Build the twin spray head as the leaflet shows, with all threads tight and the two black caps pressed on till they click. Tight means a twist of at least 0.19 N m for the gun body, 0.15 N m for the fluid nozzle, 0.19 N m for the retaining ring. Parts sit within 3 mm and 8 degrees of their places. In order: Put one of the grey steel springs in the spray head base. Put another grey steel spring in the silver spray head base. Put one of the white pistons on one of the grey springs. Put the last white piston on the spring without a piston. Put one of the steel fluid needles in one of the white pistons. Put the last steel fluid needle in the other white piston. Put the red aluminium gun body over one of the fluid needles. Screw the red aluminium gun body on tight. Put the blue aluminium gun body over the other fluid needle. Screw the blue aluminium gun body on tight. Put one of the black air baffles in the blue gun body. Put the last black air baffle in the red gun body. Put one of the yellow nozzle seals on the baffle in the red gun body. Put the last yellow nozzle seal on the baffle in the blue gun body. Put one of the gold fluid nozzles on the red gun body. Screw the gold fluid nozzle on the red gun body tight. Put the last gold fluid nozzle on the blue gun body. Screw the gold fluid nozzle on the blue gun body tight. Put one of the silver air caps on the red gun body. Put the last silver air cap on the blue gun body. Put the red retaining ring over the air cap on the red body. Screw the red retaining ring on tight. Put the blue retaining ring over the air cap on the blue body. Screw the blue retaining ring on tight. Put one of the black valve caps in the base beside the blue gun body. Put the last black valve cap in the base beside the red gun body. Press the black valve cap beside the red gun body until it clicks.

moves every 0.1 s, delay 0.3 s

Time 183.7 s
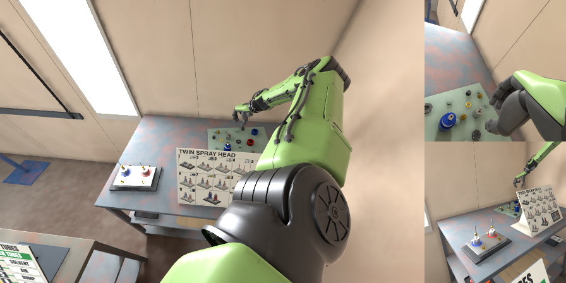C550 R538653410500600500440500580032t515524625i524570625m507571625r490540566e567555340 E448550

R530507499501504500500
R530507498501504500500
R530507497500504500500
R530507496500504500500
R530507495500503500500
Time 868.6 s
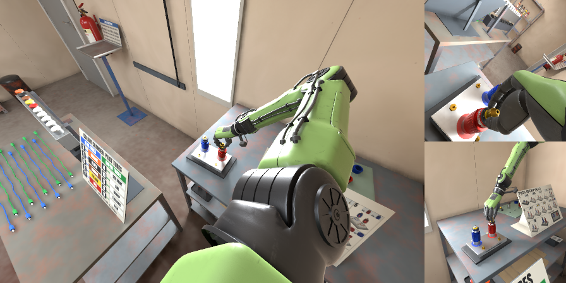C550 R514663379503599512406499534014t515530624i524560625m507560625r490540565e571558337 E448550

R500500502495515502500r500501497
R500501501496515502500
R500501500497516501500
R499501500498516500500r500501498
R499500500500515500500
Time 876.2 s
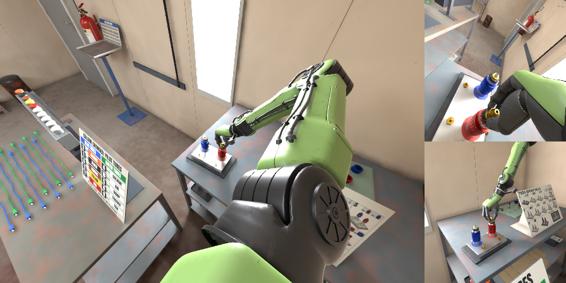C550 R514663380500600499432501574013t514529624i524557625m506559625r490541558e569556339 E448550

R500500499500515500500t502508498m500496498
R500500499500515500500i499495499m500496499
R500500499501515501500r500500501
R500500499501516503500t502509498i499494498
R501500499500516505500t502510498i498494498m499495498
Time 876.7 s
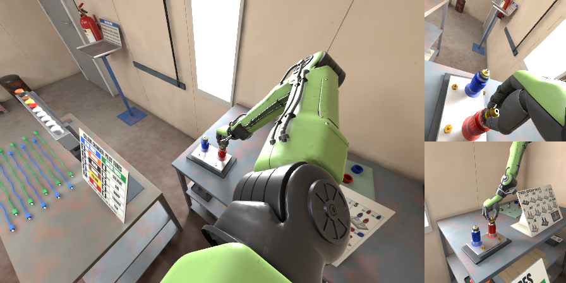C550 R514663380500600499455501589013t515530624i524557626m506559625r490543556e562552342 E448550

R501501499499515506500t503511497m499494497r500500499
R501501499499513506500
Ri498493497m500495498
Rt501506498i499496498m500497499
R500500500500500500500t500501500i500499500m500499500r500500501
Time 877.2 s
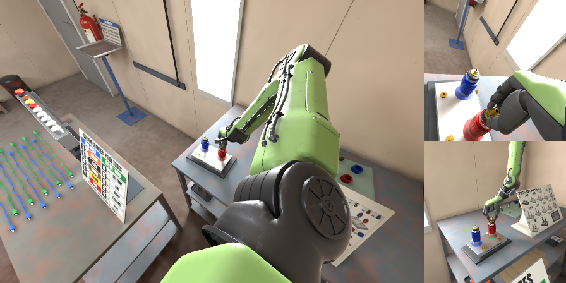C550 R514663380493600500482498598012t515531624i524557626m506559625r490543557e555550346 E448550

Rt500499500i500501500m500501500
Rt500497500i500502500m500503500
Rt500497500i500504500m500504500
Rt500494500i500508500m500507500r500499501
Rt500494500i500511499m500508500r500498505
Rt500497500r500499505
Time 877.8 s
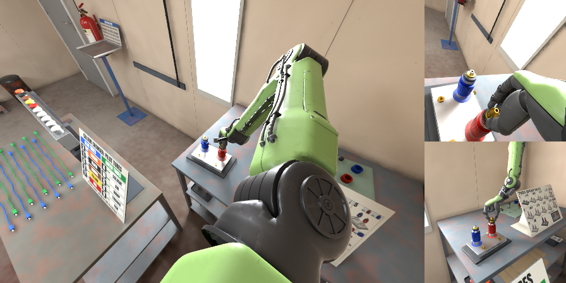C550 R514663380489599500488498599017t515528624i524560626m506561625r490543557e554550346 E448550

Ri500504500r500499506
Rr500499505
R500500500500498499500
R499500500500492496500
R498499500500487493500
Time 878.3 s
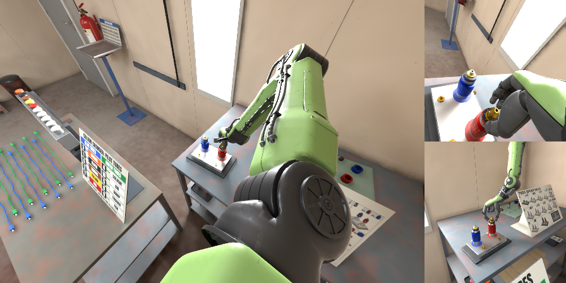C550 R514663380489599500488498599032t515523624i524571625m506570625r490541563e554550346 E448550

R498499500500485493500
R499499500500484495500
R500500499499484497500
R500500500499484499500
R500499500499485500500
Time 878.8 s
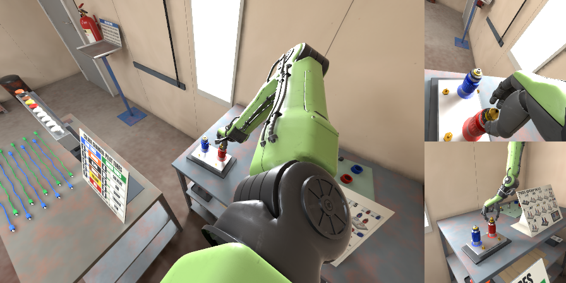C550 R514663380498600499470500595032t515523624i524571626m506570625r490540566e555550346 E448550

R500499500500485501500
R500500499501485500500
R500500499501485500500
R499500500501485500500
R499500500500484500500
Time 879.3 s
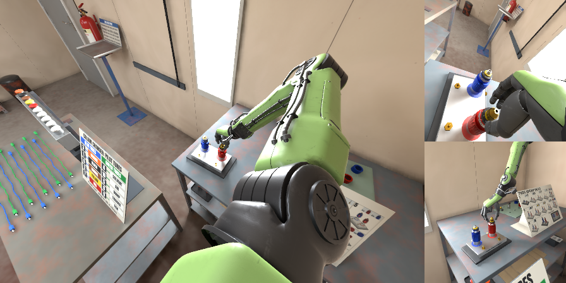C550 R514663380500600498445502583032t515523624i524571626m506570625r490540566e565554341 E448550

R499500500500484500500
R500500499501485500500
R500499499503485499500
R500499499505485498500
R499499499506485498500
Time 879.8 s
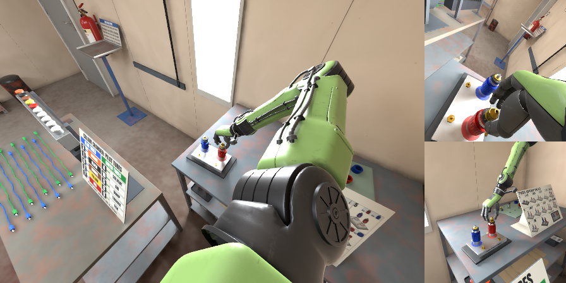C550 R514663380501600499424501565032t515523624i524571626m506570625r490540566e569556339 E448550

R499499498506485498500
R500499498505485498500
R500500498505487498500
hold
hold
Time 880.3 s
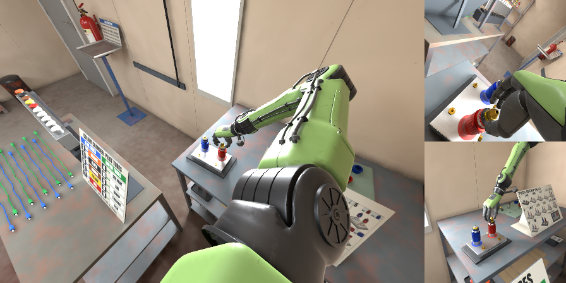C550 R514663379503600509409499542032t515523624i524571626m506570625r490540566e571558337 E448550

R500500500500499500500
hold
hold
Rt500505500i500494500m500495500
hold
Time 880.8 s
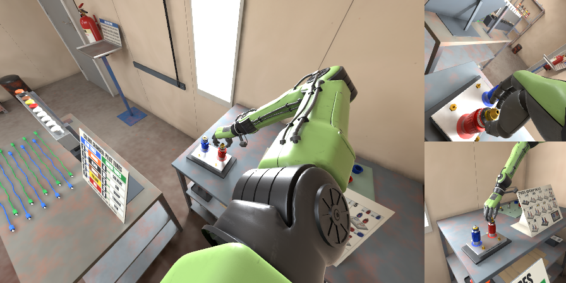C550 R514663379503599513405499532032t515523624i524571626m506570625r490540566e571559337 E448550

Rt500505500i499493500m500495500
Rt500504500i499493500m500495500
Rt500504500i500494500m500495500
Rt500501500i500493499m500495500
Rt500499500i500497499m500495500
Rt500503499m500499499
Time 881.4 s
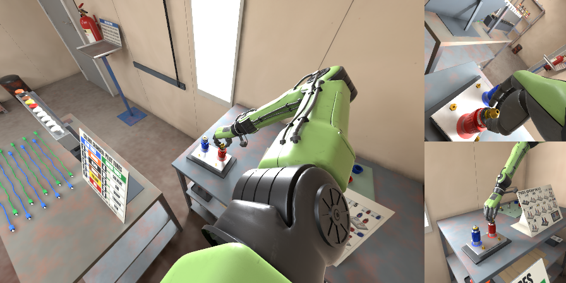C550 R514663379503599513405499533019t515529624i524563626m506564625r490540566e571559337 E448550

Rt501508498i499497499m500498498r500500499
Rt501513497i499495499m500497498r500500497
hold
Rt501510497i499494498m500496498r500500497
R499500501499503500500r500500497
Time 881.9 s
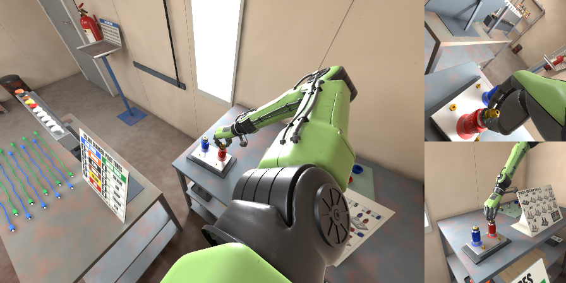C550 R514663379503599513405499533015t515529624i524559625m506560625r490540565e572559337 E448550

R499500501497508501500
R500500501495513502500r500501497
R500500501494515502500
R500500501494516502500i499496499m500496499r500501497
R500501501495516502500
